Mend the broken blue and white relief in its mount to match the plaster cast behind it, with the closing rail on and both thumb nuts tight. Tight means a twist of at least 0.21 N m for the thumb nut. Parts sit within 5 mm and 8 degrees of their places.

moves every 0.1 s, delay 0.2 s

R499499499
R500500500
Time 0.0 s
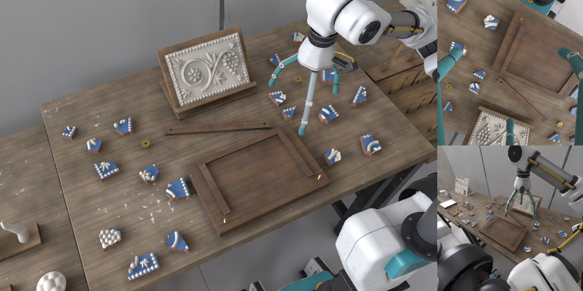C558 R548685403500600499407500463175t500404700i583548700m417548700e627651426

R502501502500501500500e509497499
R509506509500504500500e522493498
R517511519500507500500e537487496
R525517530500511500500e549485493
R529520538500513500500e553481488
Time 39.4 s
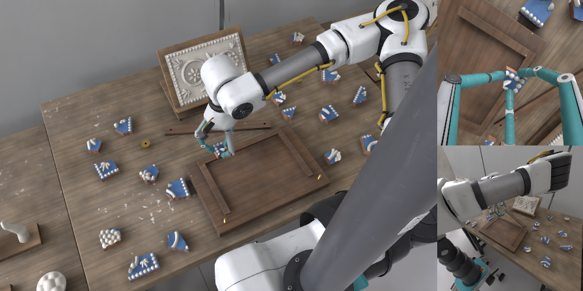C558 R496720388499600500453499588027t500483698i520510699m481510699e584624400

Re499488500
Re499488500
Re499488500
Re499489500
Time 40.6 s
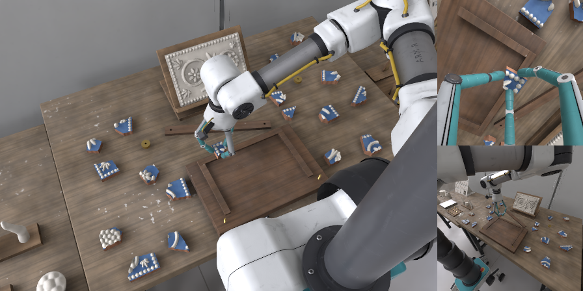C558 R495720388499600500453499588027t500483698i520510699m481510699e580612400

hold
Re500493499
hold
R499497499e500493499
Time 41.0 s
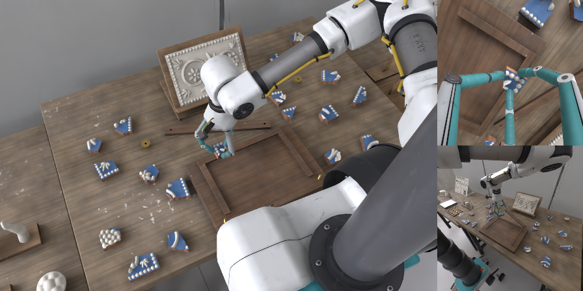C558 R496720388499600500453499588027t500483698i520510699m481510699e579609400

hold
hold
R500498499e501496500
hold
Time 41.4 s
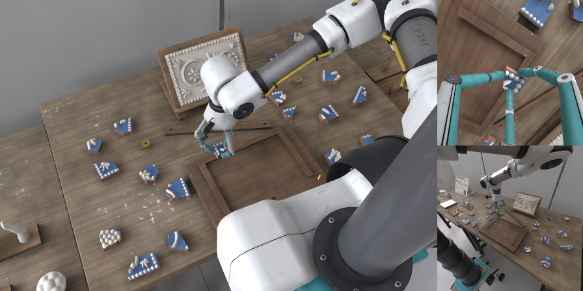C558 R495720388499600500453499588027t500483698i520510699m481510699e578607400

hold
hold
hold
R502508493500501500500
R506518486500502500500
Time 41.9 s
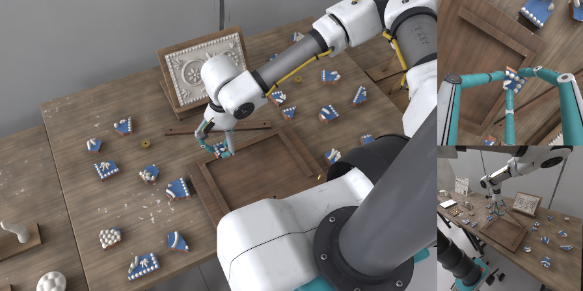C558 R496720388499600500453499588027t500483698i520510699m481510699e578606400

R509526481500503500500
R510526482
R507522487
R504519492500501500500
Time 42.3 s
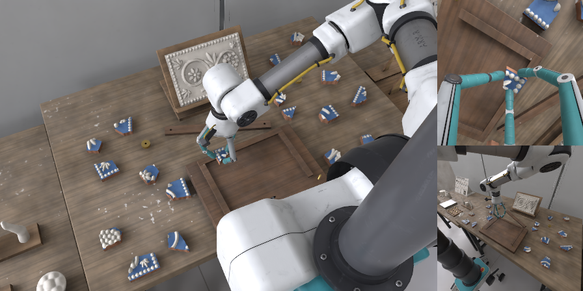C558 R497725385499600500454499589027t500483698i520510699m481510699e578610399

R500515497
R500513499
R499510499
R500508498
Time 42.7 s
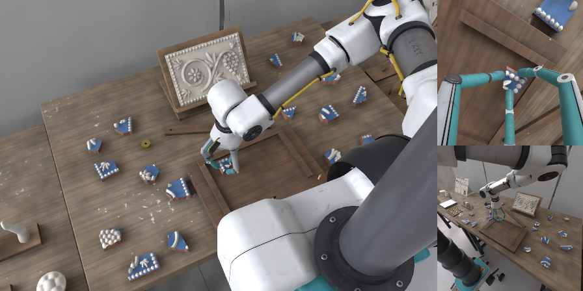C558 R499732382499600500456499590027t500483698i520510699m481510699e579615398

R499506499
R499504499e498500500
R499502499
Ri485497496m514498496
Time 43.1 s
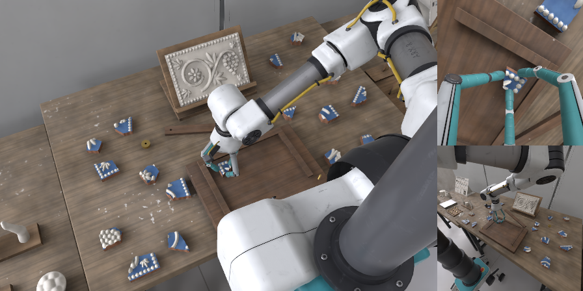C558 R499736382499600500456499590027t500483698i520510699m481510699e578618398

R500500499t500501500i495499499m505499499
Rt500499500i501500500m499500500
Ri501501500m499501500
Rt500498500i501501500m499502500
Rt500497500i501502500m498502500
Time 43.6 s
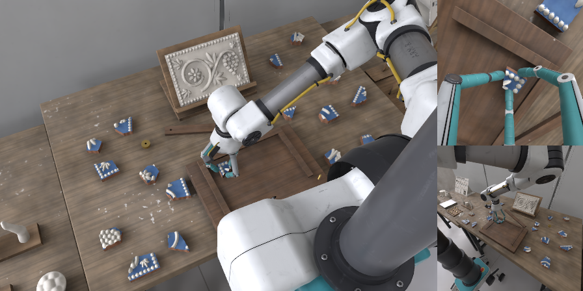C558 R499737382499600500456499590030t500482698i521510699m479509699e577617398

Rt500493500i503503500m496503500
Rt500493500i503504500
Rt500495501m499502501
Rt500497501i500501501
hold
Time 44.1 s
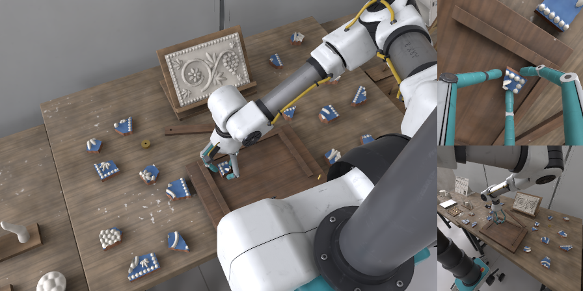C558 R499737382499600500456499590040t500475698i524513699m476513699e577617398

Ri499500500
R499498498
R499495498
R499491498
R499485499
R500482499
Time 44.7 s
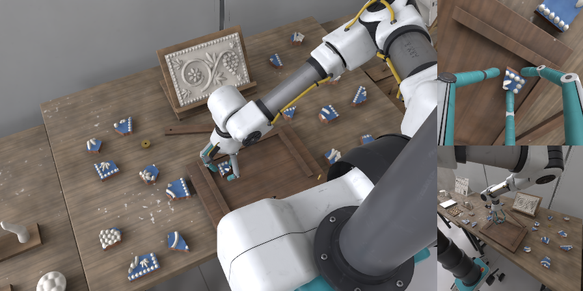C558 R499736382499600500456499590042t500473699i524514699m476514700e577617398

R500482499
R500485498500499500500t500502500i498499500m502499500
R501490499500492500500t500504499i495497499m506497498
R503495499500485500500t500502500i499499500m502499500
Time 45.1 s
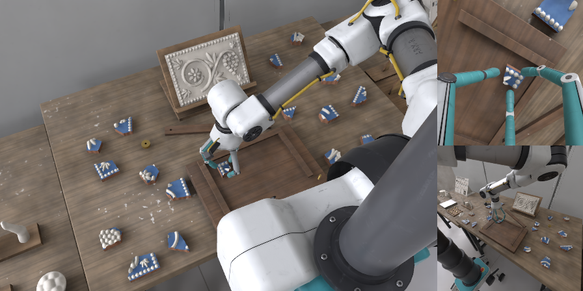C558 R499731382499600500456499590042t500473699i524514699m476514700e579615398

R505498498500480500500t500502500i498499500m503498500e502490501
R506499498500478500500t500506499i492496498m508495498
R506499499501477500500t500499500i500500501m501500500
R505500499501477499500t500505499i495497499m506497498
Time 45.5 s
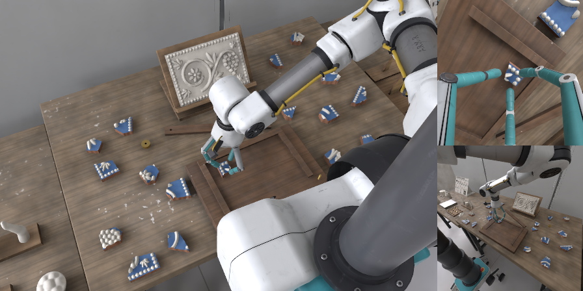C558 R500729381498600500444499583036t500475699i522512699m479512699e580612399

R506500498500478499500t500500501i501500501m498501501
R505499498500478500500t500502500i497498499m502498500e506497500
R505498498500478500500t500506499i491495498m508495498
R506499498500477500500t500503501i497499501m502499501e510502498
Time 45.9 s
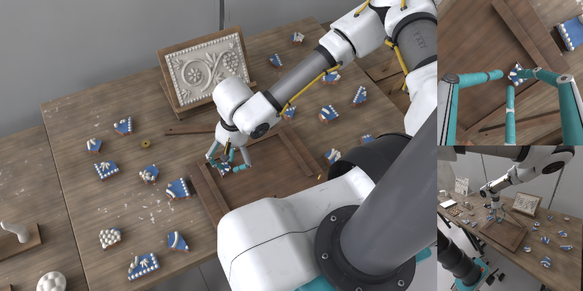C558 R502729381499600500424499565025t500480699i517510698m485509698e580609399

R506499498500477500500t500503501
R505500498500477500500t500501500i499500500m501500500e511505497
R505499498500478500500t500502500i499499501m500500501
R505499498500479500500t500505499i495497499m505497499
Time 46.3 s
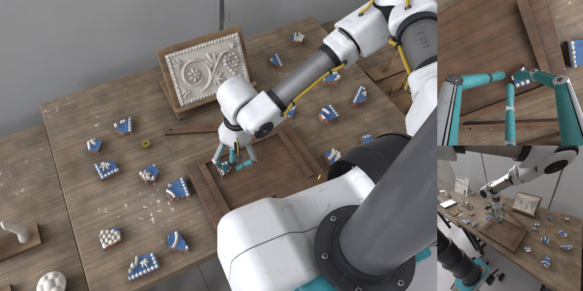C558 R504729381499600499409499542018t500483700i513508699m487507699e582609399

R504498499500485500500t500510497i489493496m511494496
Rt500500501i501500500m499501500
Rm495503502
Rt500494502
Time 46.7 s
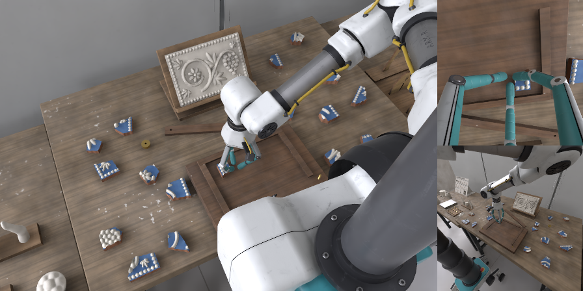C558 R506729381499600499402499518006t500489698i508505698m493504698e584609398

hold
R499500499
R499505499
R498511500e502514498
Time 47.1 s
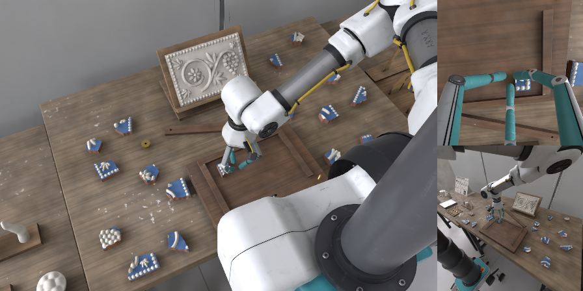C558 R507729381499600499401499516015t500485700i512507699m488507700e584608399

R498515500e503521496
R498516499
R500513500501501500500
R500510499
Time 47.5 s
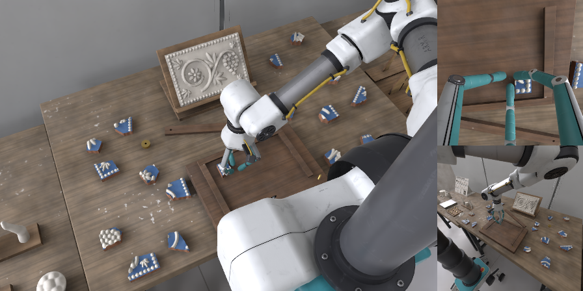C558 R506733381499600499401499516015t500485700i512507699m488507700e584612398

R498506500
R496503500500500500500
R493501501
R492500501
